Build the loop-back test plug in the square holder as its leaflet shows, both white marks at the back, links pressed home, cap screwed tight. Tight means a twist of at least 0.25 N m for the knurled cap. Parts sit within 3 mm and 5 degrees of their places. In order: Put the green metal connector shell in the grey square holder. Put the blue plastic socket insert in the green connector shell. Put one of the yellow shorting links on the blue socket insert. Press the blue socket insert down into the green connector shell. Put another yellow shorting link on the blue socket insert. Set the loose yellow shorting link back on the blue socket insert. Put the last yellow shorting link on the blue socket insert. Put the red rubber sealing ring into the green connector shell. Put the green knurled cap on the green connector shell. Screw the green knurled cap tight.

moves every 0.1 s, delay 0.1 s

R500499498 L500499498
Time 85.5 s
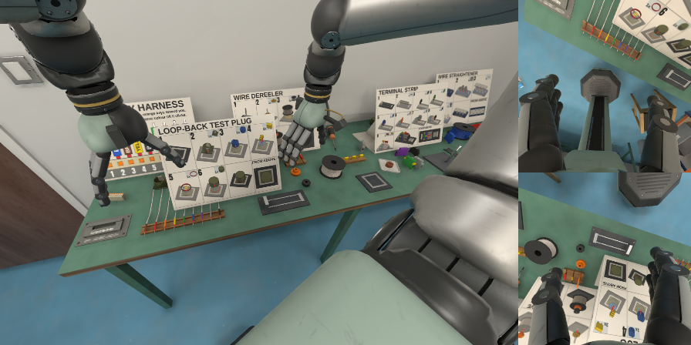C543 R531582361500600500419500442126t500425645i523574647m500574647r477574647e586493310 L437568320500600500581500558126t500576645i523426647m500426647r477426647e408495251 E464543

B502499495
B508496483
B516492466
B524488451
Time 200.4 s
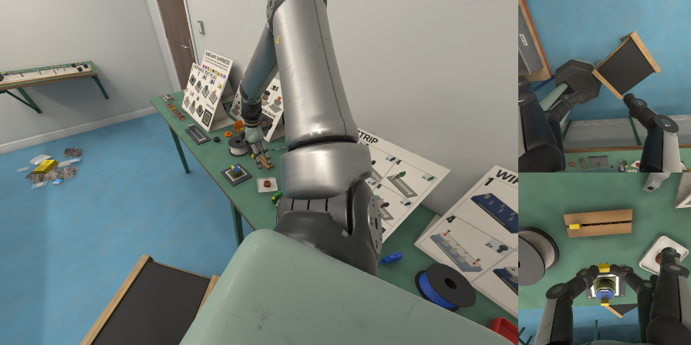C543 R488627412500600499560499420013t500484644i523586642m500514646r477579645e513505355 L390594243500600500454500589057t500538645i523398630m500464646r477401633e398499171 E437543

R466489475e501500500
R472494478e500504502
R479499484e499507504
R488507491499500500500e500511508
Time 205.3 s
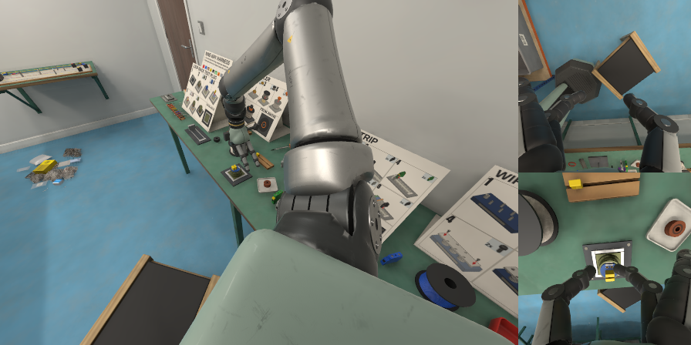C543 R478626409500600498559498419026t500478644i523601631m500521646r477597633e518509358 L390594243500600500454500589057t500538645i523398630m500464646r477401633e398499171 E437543

R529499535i500501499r500503498
R528500532501499500500r500503498
R524500526
R519499521
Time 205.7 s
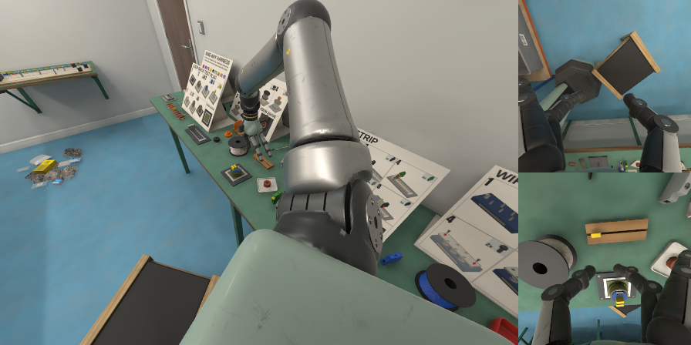C543 R491626425500600499560499420026t500477644i523602630m500521646r477602630e519514360 L390594243500600500454500589057t500538645i523398630m500464646r477401633e398499170 E437543

R510498511
R503498502501500500500
hold
hold
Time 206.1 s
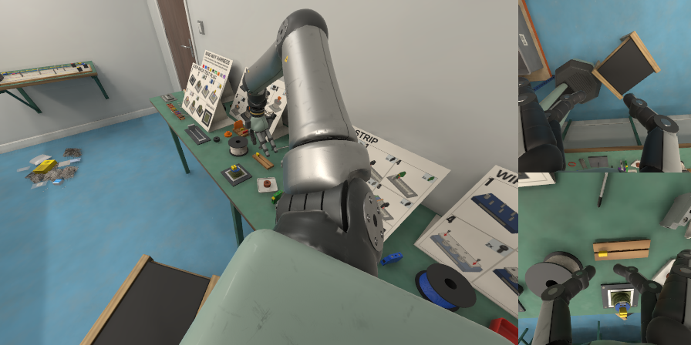C543 R496626431500600499560499420026t500477644i523601630m500521646r477603629e519517362 L390594242500600500454500589057t500538645i523398630m500464646r477401633e398499170 E437543

R501507499t500501500m500499500
R501515500i500501499m500497500
R501519500t500505499i500499501m500491498r500498502
R500518500t500499500i500501499m500500501r500500499
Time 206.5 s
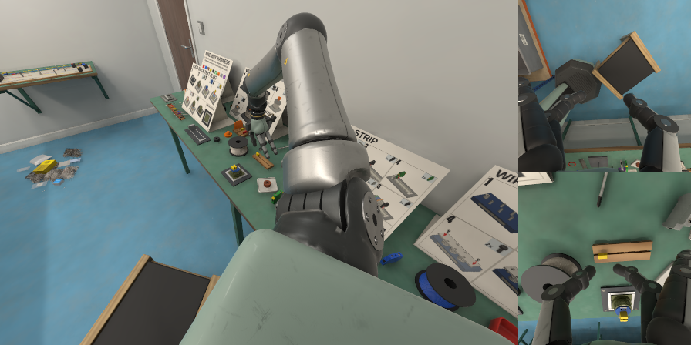C543 R496629431500600500560500420025t500478644i523601630m500520646r477603629e518519363 L390594243500600500454500589057t500538645i523398630m500464646r477401633e398499171 E437543

R500515500t500504499i500501499m500495498r500499501
R501512499t500499501i500502498m500504501r500501499
R500509499t500500501r500503497
R500505499i500503497r500502498
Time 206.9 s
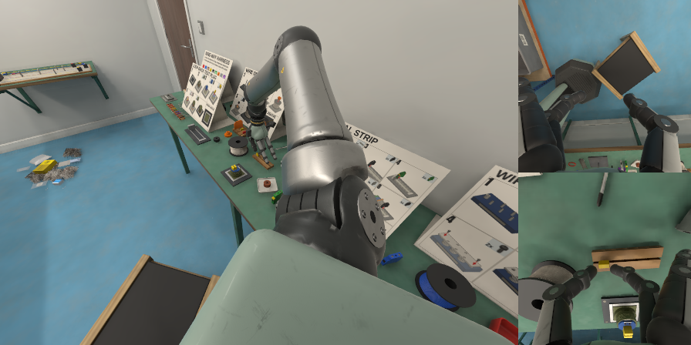C543 R496637431500600500560500420018t500480644i523600631m500516645r477600631e518524365 L390594242500600500454500589057t500538645i523398630m500464646r477401633e398499170 E437543

R501502499r500502498
Rr500503497
hold
hold
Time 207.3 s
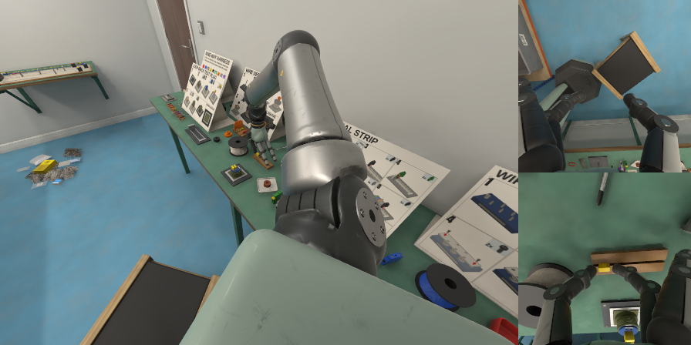C543 R496639431500600500560500420023t500479645i523600631m500519646r477600631e517525365 L390594242500600500454500589057t500538645i523398630m500464646r477401633e398499170 E437543

R500499498t500504500i500502498m500497500r500502498
Rt500505500m500495500
R500500498t500505500
R500499499t500505500m500495500
Rt500502499m500497499
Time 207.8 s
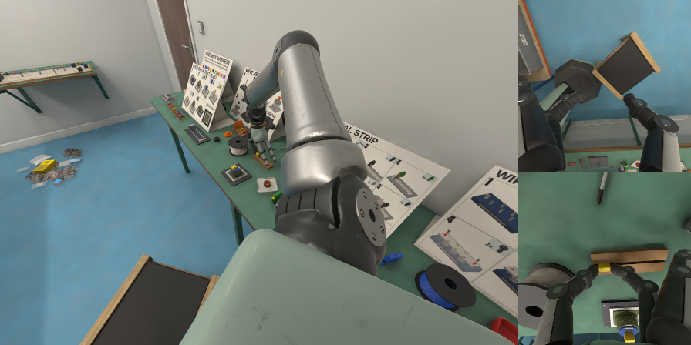C543 R496639431500600500560500420016t500483645i523600632m500516647r477600632e517525365 L390594242500600500454500589057t500538645i523398630m500464646r477401633e398499170 E437543

Rt500506497i500501499m500491496r500501499
Rt500509496i500497502m500486494r500497502
Rt500509496i500494505m500486494r500494505
Rt500509497i500494505r500494505
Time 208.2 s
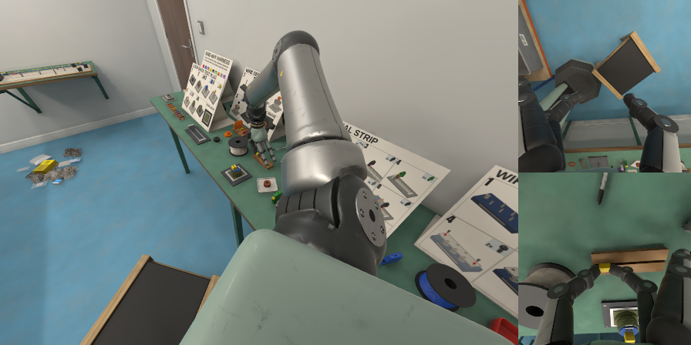C543 R495639431500600500560500420010t500485644i523596635m500513646r477596635e517525365 L390594242500600500454500589057t500538645i523398630m500464646r477401633e398499170 E437543

Ri500496503r500496503
Ri500497502r500496502
Ri500497502r500497502
R500497498
R501489498i500498501r500495503
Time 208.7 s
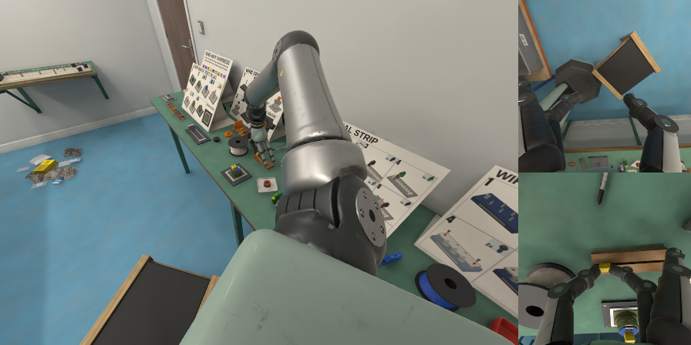C543 R495639431500600500560500420010t500485644i523590639m500513646r477589639e517525365 L390594242500600500454500589057t500538645i523398630m500464646r477401633e398499170 E437543

R500482497i500498501r500496502
R494481490i500498501
R486484482i500496502r500497502
R478485471i500496502r500496502
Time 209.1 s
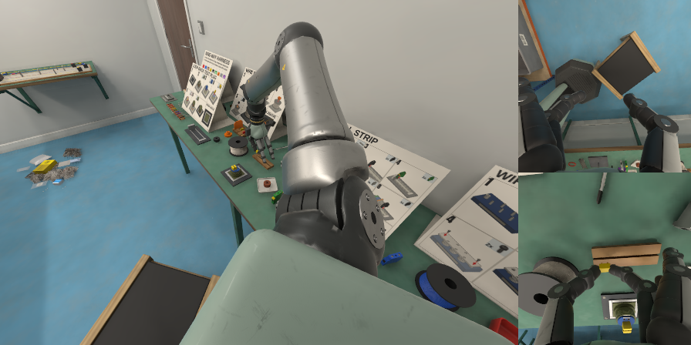C543 R494634430500600500560500420010t500485644i523587641m500513646r477585642e518521363 L390594242500600500454500589057t500538645i523398630m500464646r477401633e398499170 E437543

R473485463499500499500
R470482458i500496502r500498501
R471482458499500499500i500496502r500498501
R476485464
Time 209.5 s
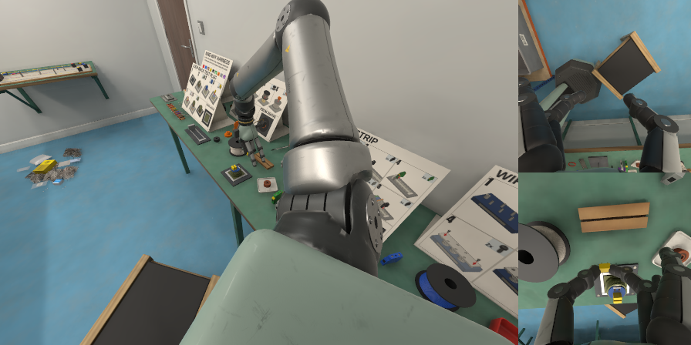C543 R483627415501600500560499420010t500485644i523583643m500513646r477582644e518511359 L390594242500600500454500589057t500538645i523398630m500464646r477401633e398499170 E437543

R483492472
R490503483499500500500i500498501
R495512492
R498511497499500500500
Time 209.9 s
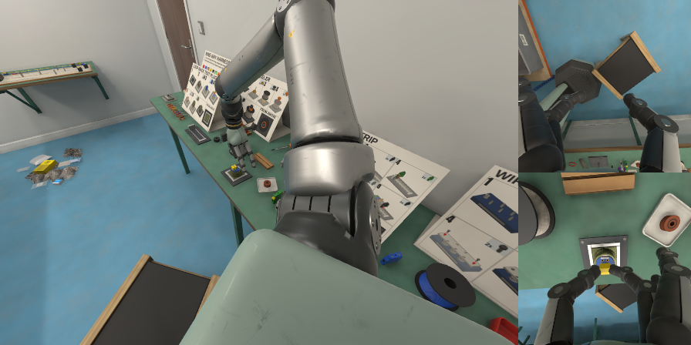C543 R475624404502600499560498420010t500485644i523580644m500513646r477580644e517507356 L390594243500600500454500589057t500538645i523398630m500464646r477401633e398499171 E437543

R499504499
R500500499
R501499498
hold
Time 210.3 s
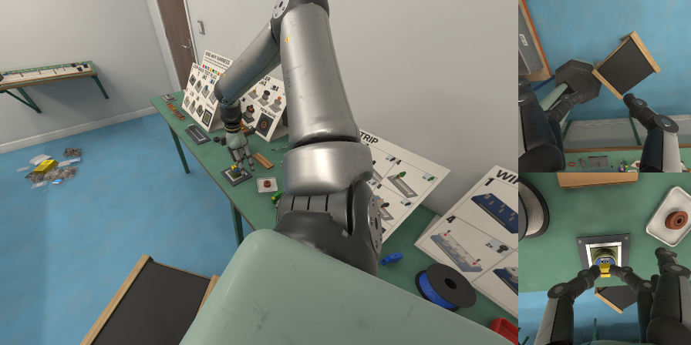C543 R474628403502600498560497420010t500485644i523579645m500513646r477580644e516508357 L390594243500600500454500589057t500538645i523398630m500464646r477401633e398499170 E437543

hold
R500502498500501500500
R499504496500502500500
R499504497
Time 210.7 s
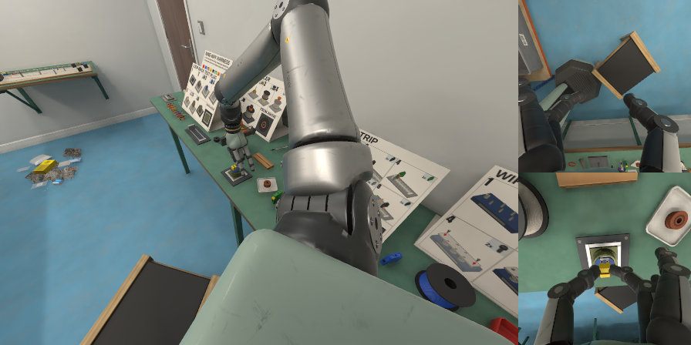C543 R474628403502600498560497420010t500485644i523579645m500513646r477580644e516509357 L390594243500600500454500589057t500538645i523398630m500464646r477401633e398499171 E437543

R500503498
R500502499
R500502498
R500503499
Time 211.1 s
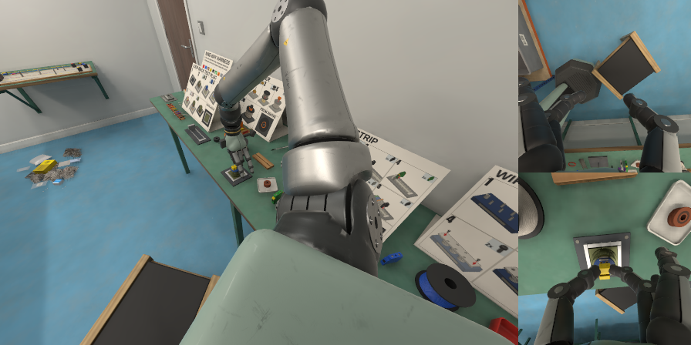C543 R473630402502600498559497419010t500485644i523579645m500513646r477580644e515510358 L390594243500600500454500589057t500538645i523398630m500464646r477401633e398499171 E437543

R500503499
hold
hold
hold
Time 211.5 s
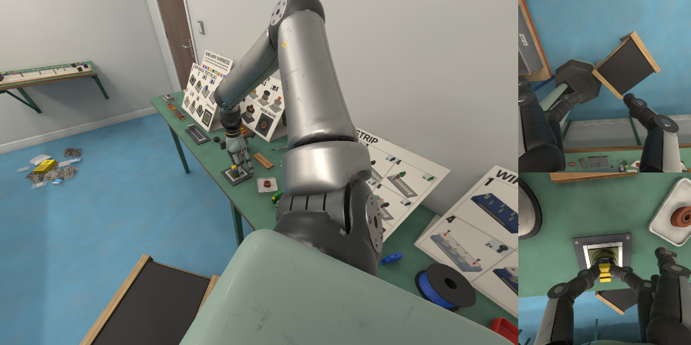C543 R473632402502600498559497419010t500485644i523579645m500513646r477580644e515511359 L390594243500600500454500589057t500538645i523398630m500464646r477401633e398499170 E437543

R500501498t500513495i500499500m500482492
R500503498t500513494m500480491
R500504499t500514494i500499500r500499500
R500504499t500513494
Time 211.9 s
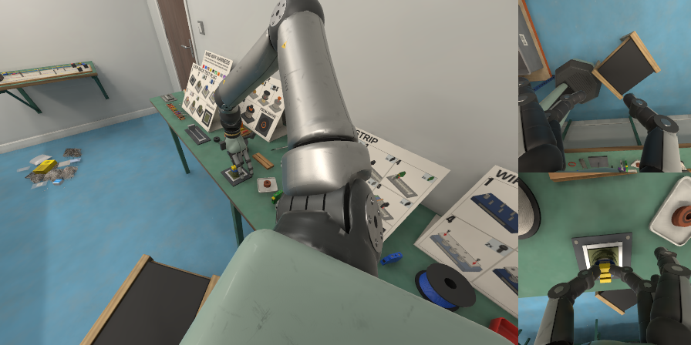C543 R473633402502600498559497419009t500486644i523578645m500513645r477580644e515511359 L390594243500600500454500589057t500538645i523398630m500464646r477401633e398499171 E437543

hold
Rm500479491r500498500
Rm500478490
hold
Rt500513494
R501504499
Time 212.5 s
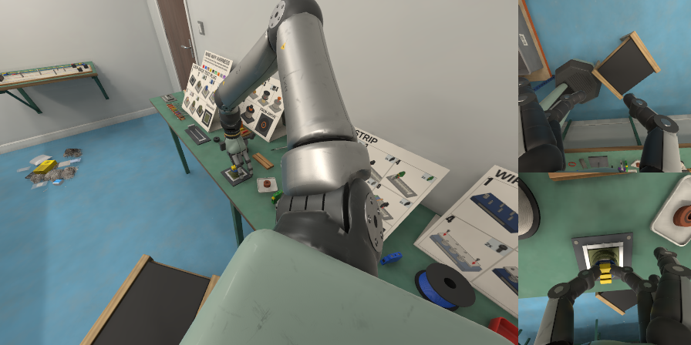C543 R473633403502600498559498419009t500487644i523578645m500513645r477577645e514512359 L390594243500600500454500589057t500538645i523398630m500464646r477401633e398499171 E437543

R501505499
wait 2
R502504499t500510496m500482493
R502503499t500503499m500494498
R501502499t500499500m500500501
Rm500501500
R502502499t500499500
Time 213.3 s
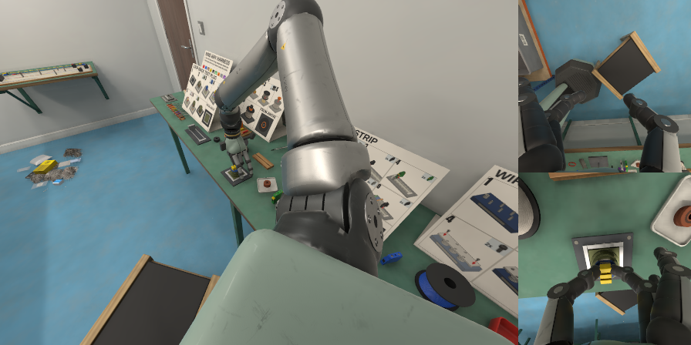C543 R473633403501600498559498419011t500486643i523578645m500515646r477577645e514512359 L390594243500600500454500589057t500538645i523398630m500464646r477401633e398499171 E437543

R502501499t500498500m500500499 L502499500
R502500499t500496501i500503499m500502500r500503499 L509501507500499500500
R502498499t500492501i500510495m500505500r500510495 L519503516
R501490500t500491502i500516491m500506501r500514493 L529505525500498500500
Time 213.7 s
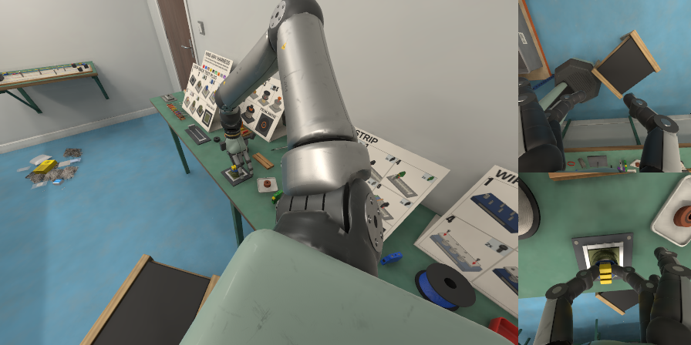C543 R473633403501600498559498419015t500484643i523579644m500516646r477579644e515512359 L392594245500600500453500588057t500538645i523398630m500464646r477401633e398499172 E437543

R501480498t500491502i500518489m500504501r500517490 L536506531500497500500
R501473489t500496501i500513491r500512492 L539506533501496500500e503499539
R502471479501500500500t500499500i500509493r500511492 L540507532501496500500
R502467470t500501500i500505495r500508494e521481487 L540507531501496500500
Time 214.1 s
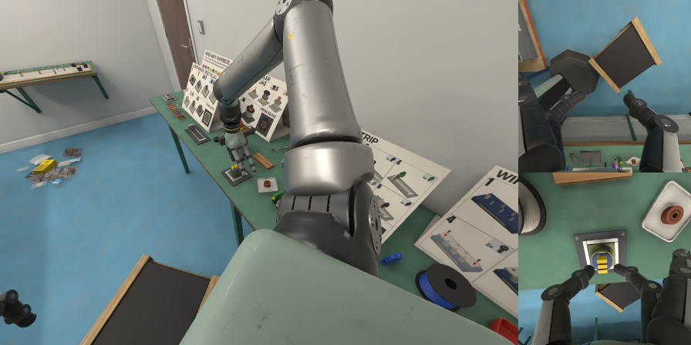C543 R474625400501600498559498419027t500476645i523598633m500521647r477596635e517507356 L408597258500600500449500586057t500538645i523398630m500464646r477401633e399498185 E437543

R502465465i500504497e526483487 L539507532501496499500
R504466463e530488489 L536507531500496499500
R505466461500500500500e529488487 L534507530500497500500
R504466460e528491487 L529507525501498500500
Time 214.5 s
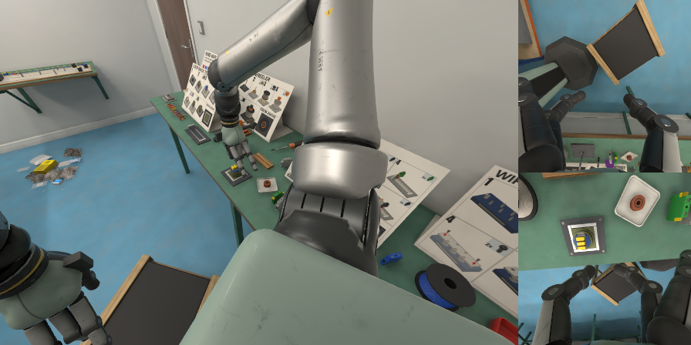C543 R475611385501600500559499419027t500477645i523602629m500521647r477603629e529500351 L424600273500600499444501583057t500538645i523398630m500464646r477401633e402499204 E437543

R503465459e525494488 L522506517501498500500
R503465459e521491485 L511503508
R502465460500500500500e519493487
R502465461e519497491
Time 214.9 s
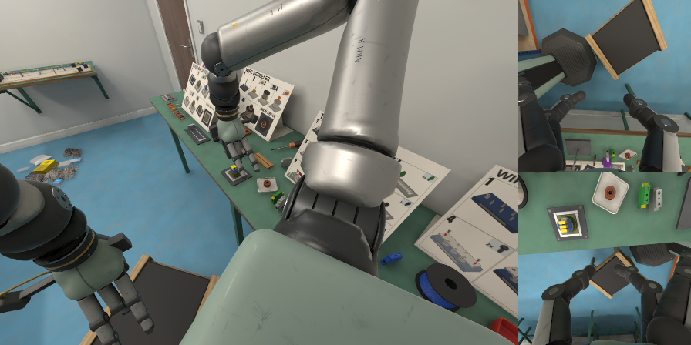C543 R476595368500600500559500419027t500477645i523602629m500521647r477602629e541495343 L432602280500600500442500581057t500538645i523398630m500464646r477401633e405501214 E437543

R502468465
R501473470
R499480476
R499489486 L500500499
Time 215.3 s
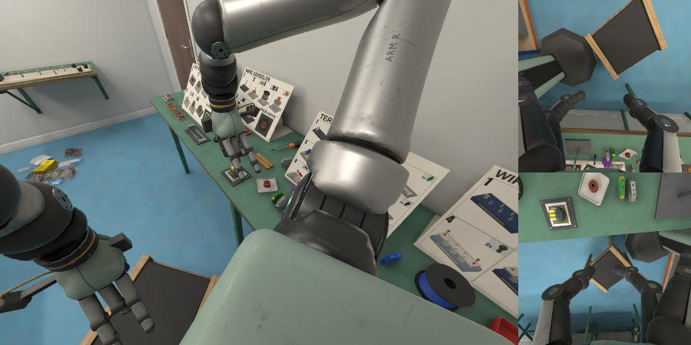C543 R476583355500600501559501419027t500477645i523602629m500521647r477602629e548493338 L431603280500600500442500581057t500538645i523398630m500464646r477401633e405501215 E437543

hold
R500499499
hold
hold
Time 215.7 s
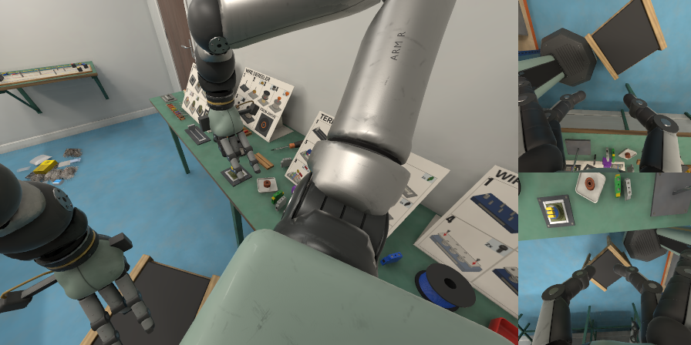C543 R476582353500600500559500419027t500477645i523602629m500521647r477602629e549492337 L431603280500600500442500581057t500538645i523398630m500464646r477401633e405501215 E437543

B500500496
B500500490
B500500484
B500500477
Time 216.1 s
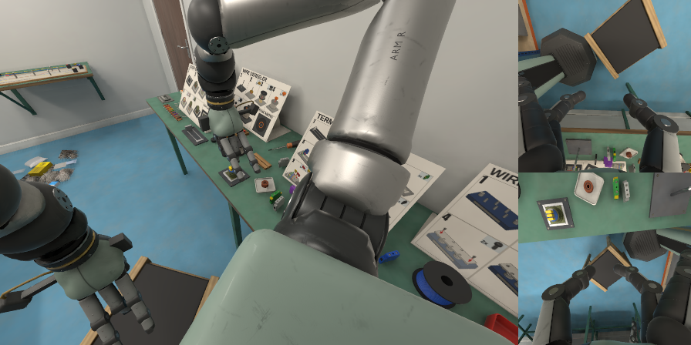C543 R476582353500600500559500419027t500477645i523602629m500521647r477602629e548492337 L432603280500600500442500581057t500538645i523398630m500464646r477401633e406501214 E437543

B500500470
B500500463
B500500457
B500500452
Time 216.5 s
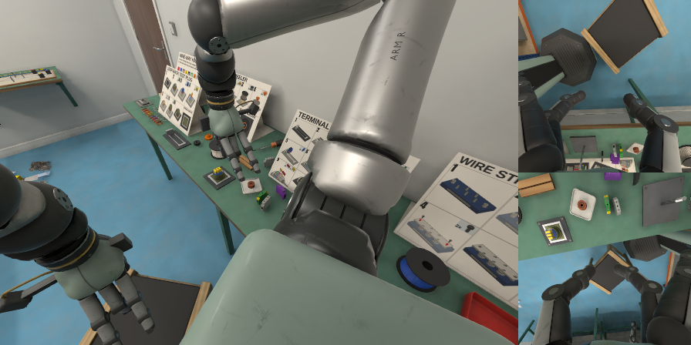C543 R476582353500600500559500419027t500477645i523602629m500521647r477602629e547492338 L432603280500600500442500581057t500538645i523398630m500464646r477401633e406501213 E437543

B500500446
B500500440
B500500436
B500500431
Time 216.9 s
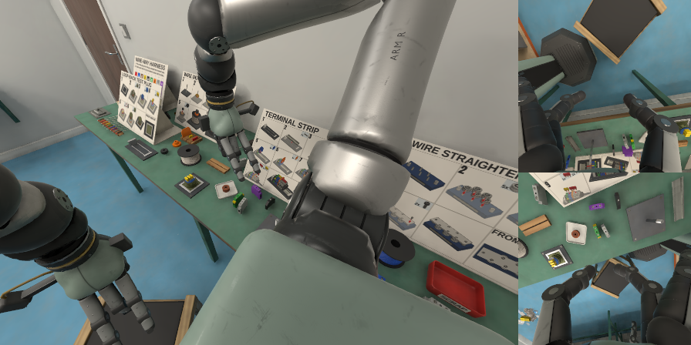C543 R476582353500600500559500419027t500477645i523602629m500521647r477602629e546492338 L432603280500600500442500581057t500538645i523398630m500464646r477401633e406501212 E437543

B500500429
B500500424
B500500421
R501499498 B500500419
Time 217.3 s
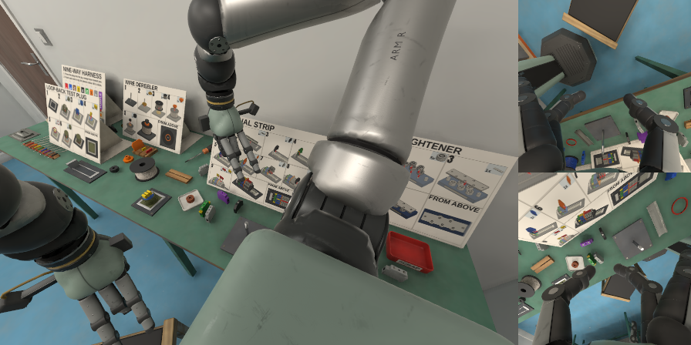C543 R476582353500600500559500419027t500477645i523602629m500521647r477602629e545492338 L432603280500600500442500581057t500538645i523398630m500464646r477401633e406501211 E437543

B500500418
B500500416
B500500416
B500500416
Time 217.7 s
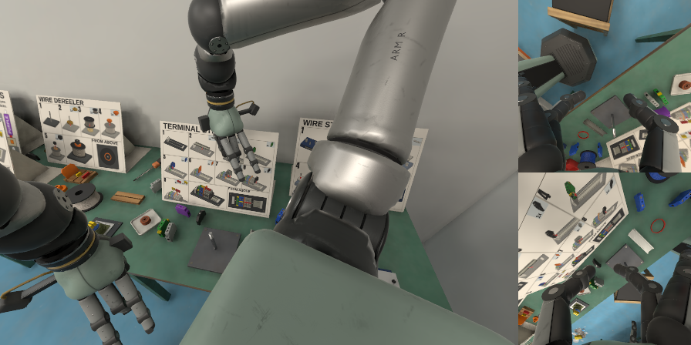C543 R476582352500600500559500419027t500477645i523602629m500521647r477602629e545492338 L432603280500600500442500581057t500538645i523398630m500464646r477401633e406501211 E437543

B500500419
B500500418
B500500420
B500500423
